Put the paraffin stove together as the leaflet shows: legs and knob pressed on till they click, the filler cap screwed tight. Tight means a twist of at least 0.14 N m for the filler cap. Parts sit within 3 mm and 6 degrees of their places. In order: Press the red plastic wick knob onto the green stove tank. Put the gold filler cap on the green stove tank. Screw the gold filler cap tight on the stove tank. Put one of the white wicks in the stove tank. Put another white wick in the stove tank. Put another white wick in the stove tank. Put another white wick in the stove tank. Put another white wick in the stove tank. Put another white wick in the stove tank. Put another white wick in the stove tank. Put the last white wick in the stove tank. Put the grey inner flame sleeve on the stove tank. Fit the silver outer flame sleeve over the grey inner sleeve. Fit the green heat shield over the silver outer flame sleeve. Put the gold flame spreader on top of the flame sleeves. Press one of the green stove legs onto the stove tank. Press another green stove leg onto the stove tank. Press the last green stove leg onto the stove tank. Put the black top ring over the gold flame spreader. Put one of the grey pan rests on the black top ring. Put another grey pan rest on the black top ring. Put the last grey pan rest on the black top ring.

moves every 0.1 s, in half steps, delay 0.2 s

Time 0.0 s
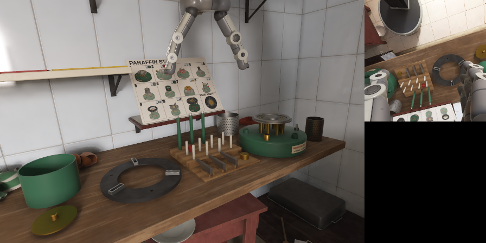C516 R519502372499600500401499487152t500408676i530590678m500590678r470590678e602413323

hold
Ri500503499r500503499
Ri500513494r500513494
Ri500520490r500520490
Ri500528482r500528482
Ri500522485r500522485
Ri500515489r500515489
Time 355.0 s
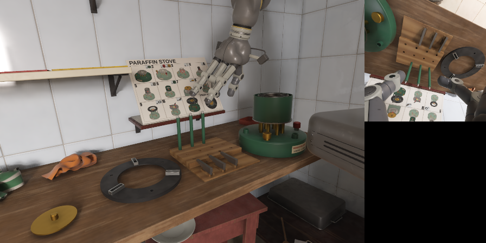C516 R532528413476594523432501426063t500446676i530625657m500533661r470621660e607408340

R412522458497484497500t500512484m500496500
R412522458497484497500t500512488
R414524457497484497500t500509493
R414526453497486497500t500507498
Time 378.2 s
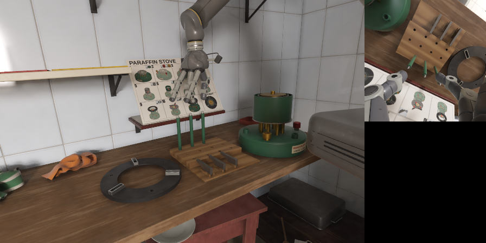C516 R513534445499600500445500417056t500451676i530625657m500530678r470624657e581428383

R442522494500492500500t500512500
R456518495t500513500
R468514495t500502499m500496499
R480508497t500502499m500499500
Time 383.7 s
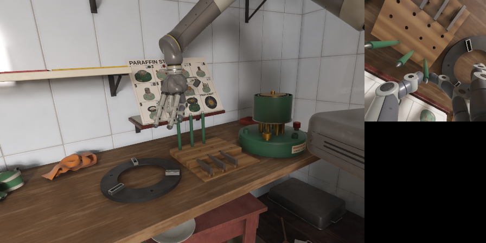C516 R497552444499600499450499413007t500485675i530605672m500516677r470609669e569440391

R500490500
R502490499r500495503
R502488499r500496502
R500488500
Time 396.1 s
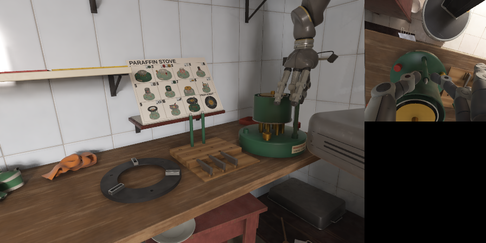C516 R610538432496600498423496437024t500476675i530614666m500523677r470608670e614410355

Rt500499501r500511492
Ri500504496
Rr500503497
hold
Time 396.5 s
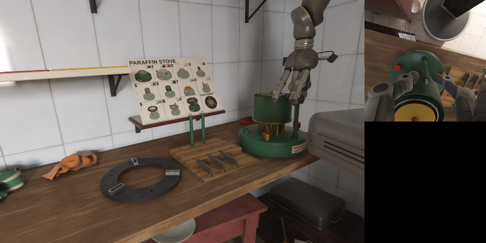C516 R610538432496600498423496436028t500473676i530623659m500525678r470623658e614410355

Rr500503497
R499496498r500503497
R501488497
R501478497
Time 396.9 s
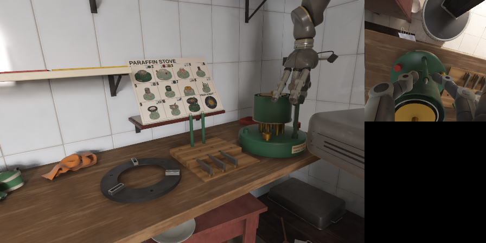C516 R610538432496600498423496437028t500473676i530624657m500525678r470621660e614410354

R500468500
R500462500r500503497
R500460500
R500466500
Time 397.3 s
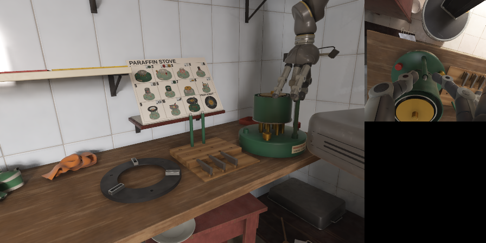C516 R611533432496600498423496436028t500473676i530624657m500525678r470621661e614409351

R501478502r500503497
R501490502
Rr500503497
Rr500503497
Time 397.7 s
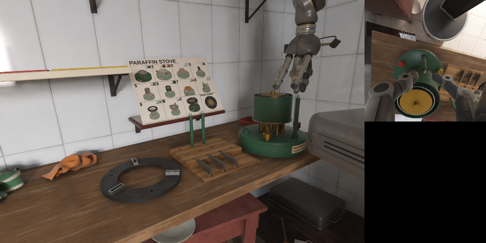C516 R611526432496600498423496436028t500473676i530624657m500525678r470619662e614409347

Rr500506494
hold
R494500500
R485498501500498500500
R472498504500496500500t500498500m500502500
R455498506501494497500
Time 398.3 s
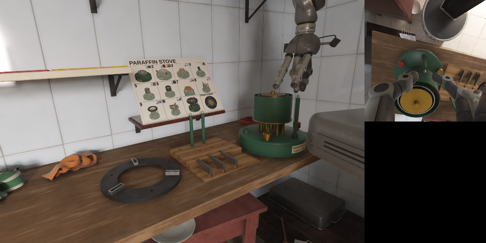C516 R610526432496600498423496437028t500473676i530624657m500525678r470619662e614409347

R441498509500492496500
R429496511500492496500
R419496513499492498500
R412494511499490498500
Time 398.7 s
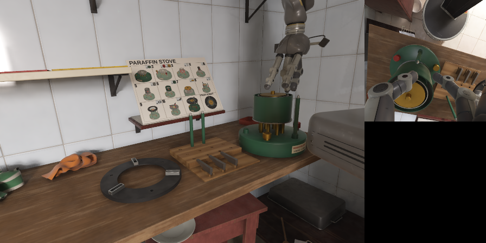C516 R599525434499600498426498433032t500471676i530624657m500526678r470619662e612409350

R411496512501488497500
R411500512501490497500
R414506515499490498500
R416510516499490498500
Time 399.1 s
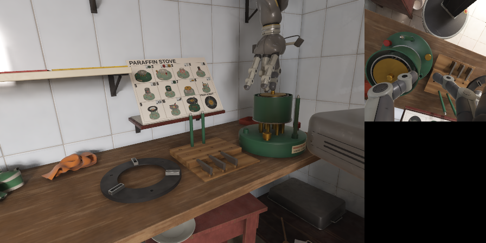C516 R580524436501600498431499427032t500471676i530624657m500527678r470619662e608411356

R421516517499492498500
R423518516499492498500
R423518518499492498500
R418518520498492501500
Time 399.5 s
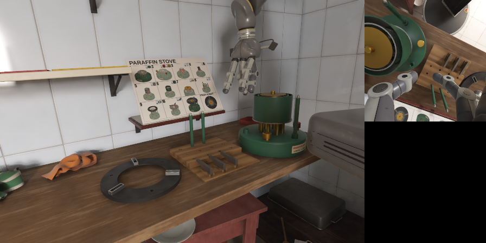C516 R561527440504600497436500423032t500471676i530624657m500527678r470619662e602414367

R414518521498492501500
R414520521499492498500
R413520517499490498500
R413518513499490498500
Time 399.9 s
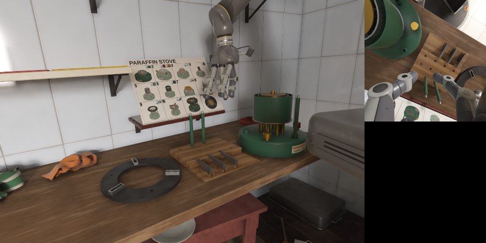C516 R543531444506600495441499419032t500471676i530624657m500527678r470619662e593421379

R416518514500492500500
R421518517500494500500
R431518515500494500500
R443518513500494500500
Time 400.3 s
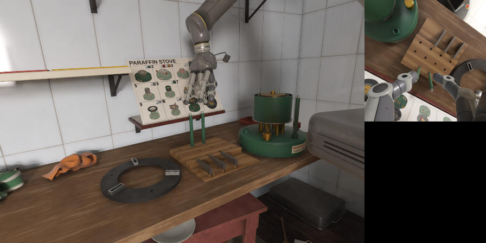C516 R524535448508600494447499415032t500471676i530624657m500527678r470619662e582430388

R457516510
R467516510
R479512508
R489508504
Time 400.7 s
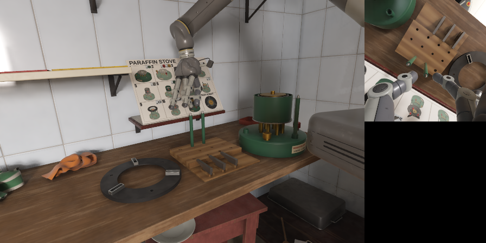C516 R512539450509599494449499414032t500471676i530624657m500527678r470619662e574438392

R494504502
R498500501
hold
hold
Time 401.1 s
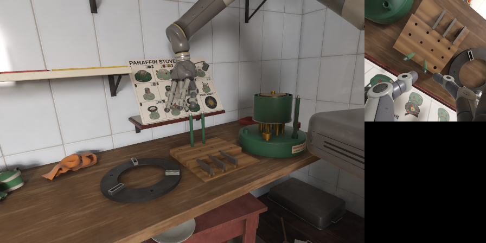C516 R510541451508599494449499414032t500471676i530624657m500527678r470619662e573439393

hold
R500504500
R502508499
R503510501
R503510501
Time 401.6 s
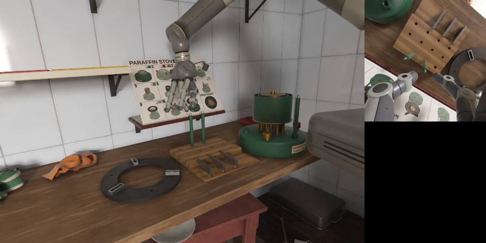C516 R510541451508600495449499414032t500471676i530624657m500527678r470619662e573439393

R504512499
R504512499
R502512499
R502512499
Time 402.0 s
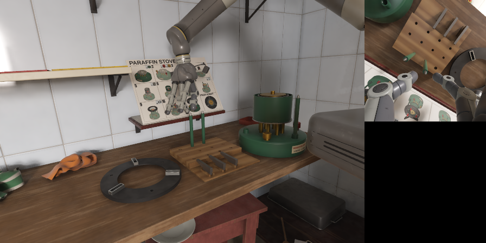C516 R510543451508600495449500414032t500471676i530624657m500527678r470619662e573439393

R502512499
R502510499
R500510500
R500512500
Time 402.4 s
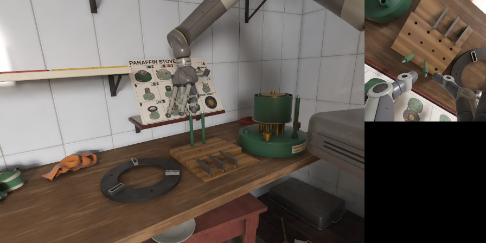C516 R511546451508600495449500414032t500471676i530624657m500527678r470619662e573440394

R500512500
R501510502
R503510501
R502510499
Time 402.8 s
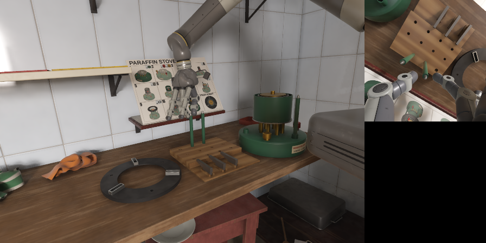C516 R511549451508600495449499414032t500471676i530624657m500527678r470619662e573441395

R502510499
R500510500
R500508500
R500506500
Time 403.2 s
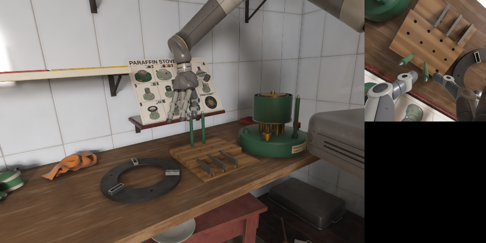C516 R511551451508600495449499414032t500471676i530624657m500527678r470619662e573442396

R500504500
hold
hold
hold
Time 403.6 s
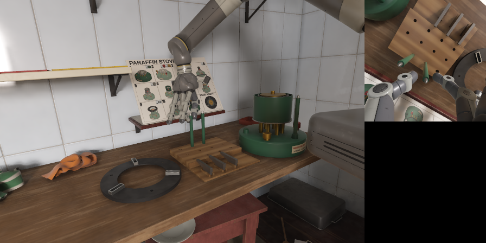C516 R511553451508600495449499414032t500471676i530624657m500527678r470619662e572442396

Rt500506500m500494500
hold
Rt500506500m500494500
Rt500506500m500494500
Rt500506500m500494500
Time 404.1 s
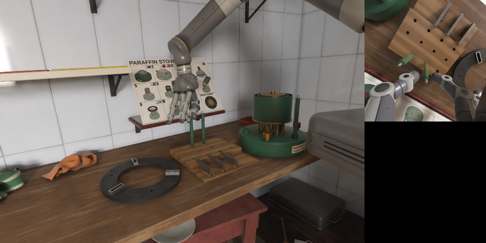C516 R511553451508600495449499414023t500475676i530624657m500522678r470619662e572442396

Rt500506500m500494500
Rt500506500m500494500
Rt500501499m500498499
Rt500508496i500497502m500487494r500504496
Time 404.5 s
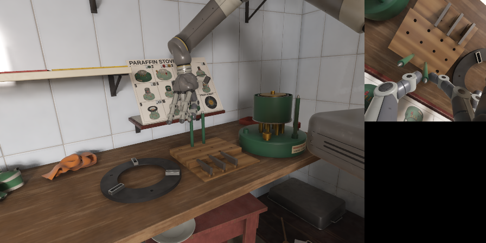C516 R511553451508600495449499414012t500481676i530624657m500516679r470619662e572442396

Rt500515493i500494505m500476488r500501499
Rt500521490i500492506m500469483r500497503
Ri500492506m500470484r500495504
Ri500492506r500494504
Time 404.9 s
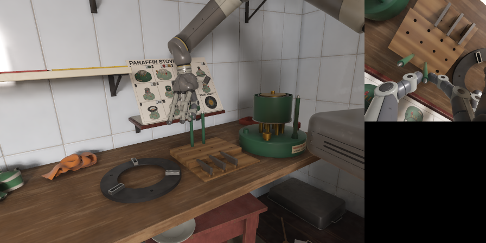C516 R511553451508600495449499414008t500483675i530621660m500514678r470617664e572442396

Ri500492505m500470485r500494504
Ri500492505r500495503
Ri500492505r500493504
Ri500493504r500493504
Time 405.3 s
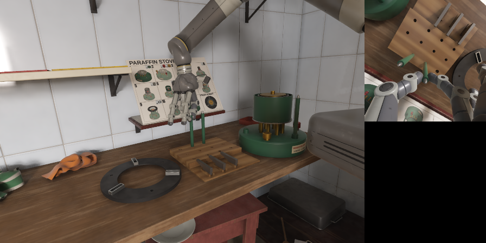C516 R511553451508600495449499414007t500483675i530609668m500514677r470609669e572442396

Ri500493504r500493504
Ri500493504r500494503
R500498500
R500494500i500495503r500496502
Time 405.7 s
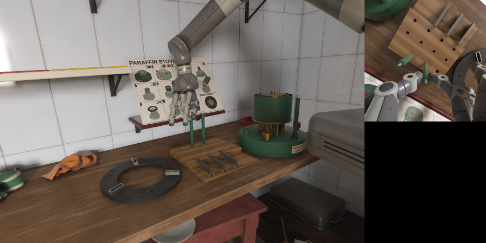C516 R511553451508600495449499414007t500483675i530601672m500514677r470602673e572442396

R500490500i500495503r500496502
R500490500
R500490500
R500488500
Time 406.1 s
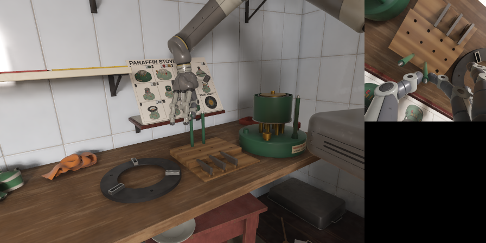C516 R511551451508600495449499414007t500483675i530596676m500514677r470598675e572442396

R502486499r500498500
R502486499
R500488500
R500488500
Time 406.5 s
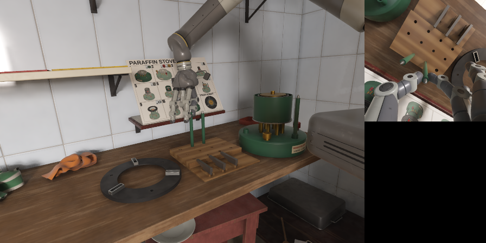C516 R511548451508600495449499414007t500483675i530595676m500514677r470594676e573441395

R500488500
R500488500
R500488500
R500488500
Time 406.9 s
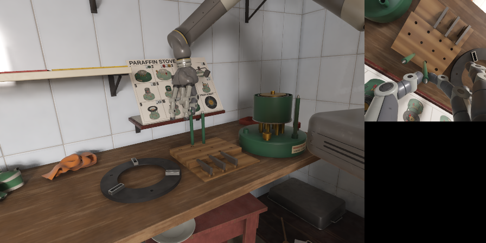C516 R511546451508600495449500414007t500484675i530595676m500514677r470594676e573440394

R500490500
R500492500
hold
hold
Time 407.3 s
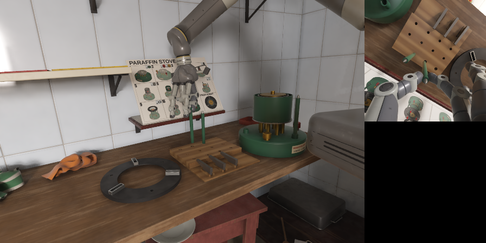C516 R511544451508600495449499414007t500484675i530595676m500514677r470594676e574439394

R502498499
R506496500
R511492500
R519486499
R529480498
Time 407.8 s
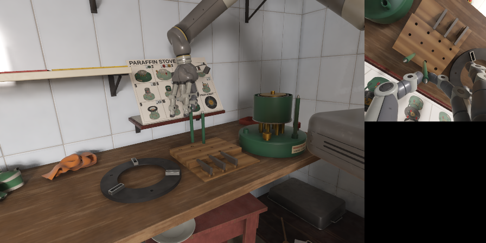C516 R511543451508600495449500414007t500484675i530595676m500514677r470594676e575439393

R537472495498500501500
R543466495
R549466495497502499500
R554470495496502500500
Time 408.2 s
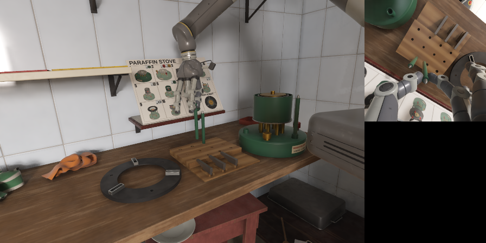C516 R517539451508600494449499414007t500484675i530595676m500514677r470594676e578435391

R555476499
R556482501
R559486504
R563490509
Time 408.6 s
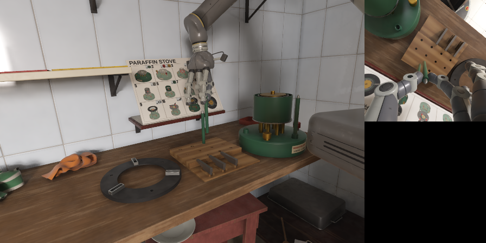C516 R530532450507599493449497414007t500484675i530595676m500514677r470594676e588427386

R564494511
R561496509
R561494509
R564494512e520488486
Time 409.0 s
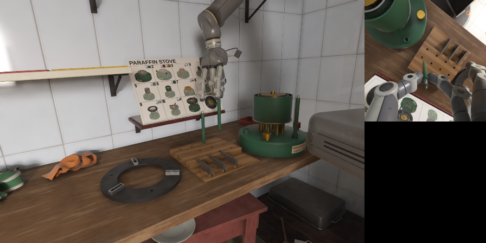C516 R542531451507599492449497414007t500484675i530595676m500514677r470594676e593424384

R564494512
R561494509
R558492508
R555494510
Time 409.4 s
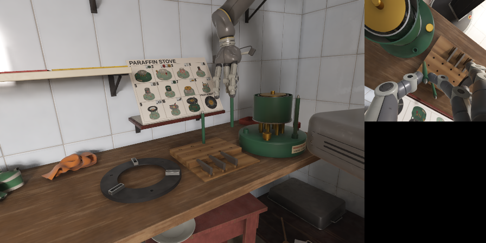C516 R557529454507599492449497414007t500484675i530595676m500514677r470594676e599421381

R543500507
R530506506
R518508504
R511510502
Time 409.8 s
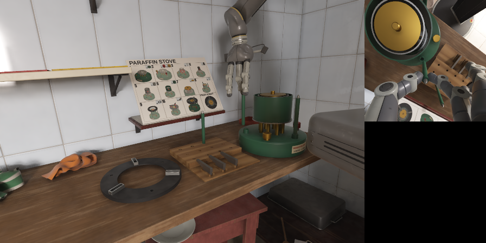C516 R567529456507599492448497414007t500484675i530595676m500514677r470594676e602420380

R504508500
R502506499
hold
hold
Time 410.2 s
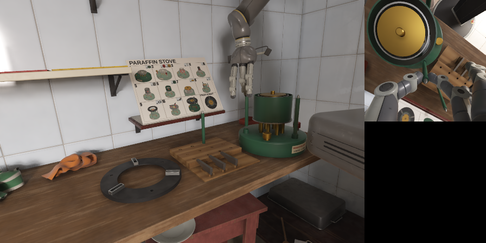C516 R570531456508599492448497414007t500484675i530595676m500514677r470594676e603420380

hold
hold
R497502499
R497504499
R500508500
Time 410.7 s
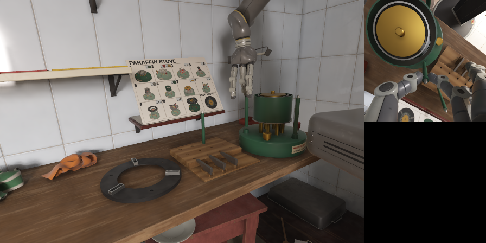C516 R570531456508599492448497414007t500484675i530595676m500514677r470594676e603420381

R500508500
R500510500
R499510498
R499510498
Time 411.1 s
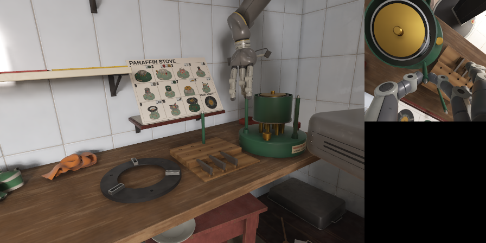C516 R570533456508599492448497414007t500484675i530595676m500514677r470594676e603421381

R500508500
R500508500
R500508500
R500508500
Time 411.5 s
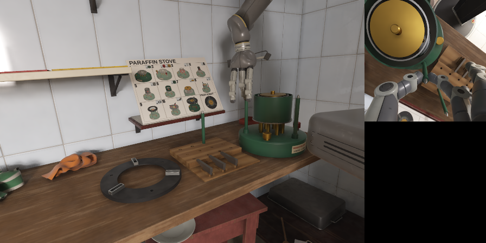C516 R570535456508599492448497414007t500484675i530595676m500514677r470594676e602421382

R500508500
R500508500
R500506500
R502504499
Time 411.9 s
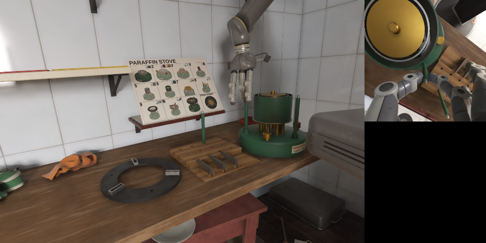C516 R570537456508599492448497414007t500484675i530595676m500514677r470594676e602422383

R502502499
R500502500
R500504500
hold
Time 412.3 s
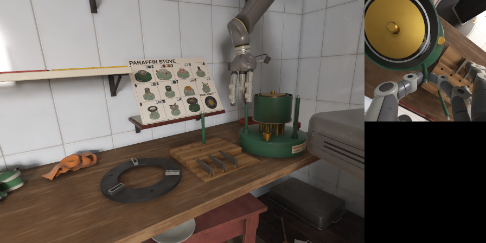C516 R570538456508599492448497414007t500484675i530595676m500514677r470594676e602422383

R500504500
hold
R500506500
R499506498
R499506498
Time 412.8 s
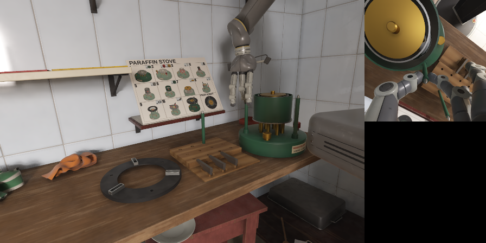C516 R570538456508599492448497414007t500484675i530595676m500514677r470594676e602422383

R499508498
hold
R500500500
hold
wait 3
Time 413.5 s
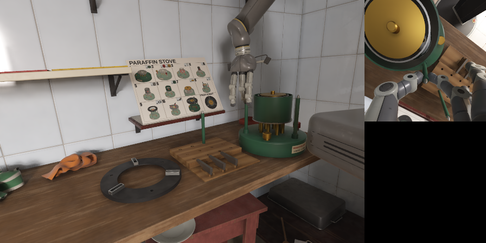C516 R570538456508599492448497414007t500484675i530595676m500514677r470594676e602422383

hold
Rt500518492m500469484
R499500498
hold
R499498498
hold
hold
hold
R500496500
hold
hold
R500494500
hold
R500500500
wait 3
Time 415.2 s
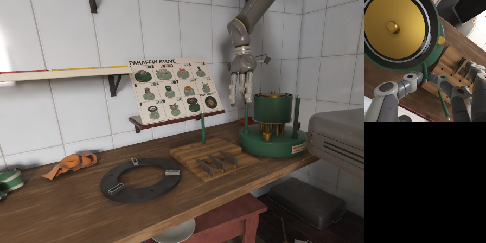C516 R570538456508599492448497414007t500484675i530595676m500514677r470594676e602422383

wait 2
Rt500515494m500475488
Rt500506498m500490496
Rt500499500m500501500
Rt500498500m500502500
Rt500497500m500503500
Rt500496500m500503500
Ri500502499m500504500r500502499
Rt500497500m500503500
Ri500512494r500512494
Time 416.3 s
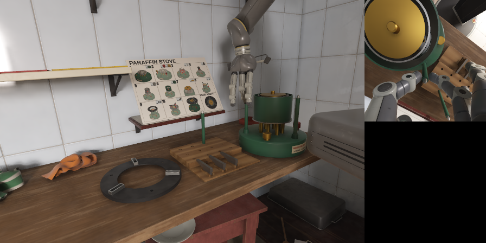C516 R570538456508599492448497414015t500480676i530595676m500518678r470594676e602422383

Ri500517491m500501500r500519489
Rt500499500i500520488m500501500r500517490
Ri500515490r500514491
Ri500510492r500510493
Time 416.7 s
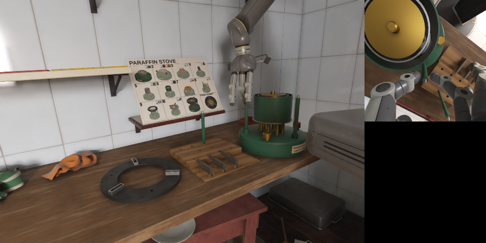C516 R570538456508599492448497414020t500477676i530605672m500521678r470605671e602422383

Ri500507494r500509494
Ri500505496r500507495
hold
R500494500i500505496
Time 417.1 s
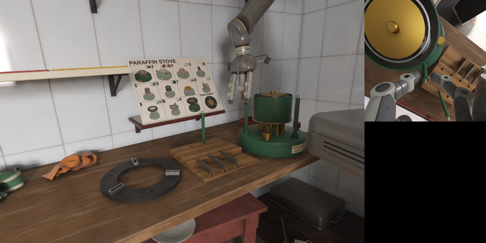C516 R570538456508599492448497414021t500477676i530619662m500521678r470622660e602422383

R500486500r500501499
R500476500
R499468498i500501499
R499464498i500502498
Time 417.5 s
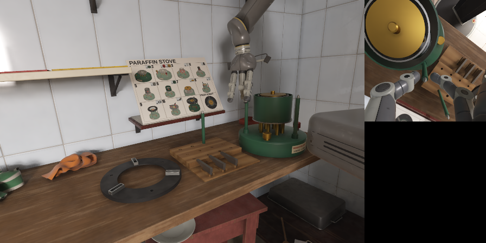C516 R570537456508599492448497414021t500477676i530624658m500521678r470623659e602422383

R501462497
R502470499
R502480499i500503497
R500490500
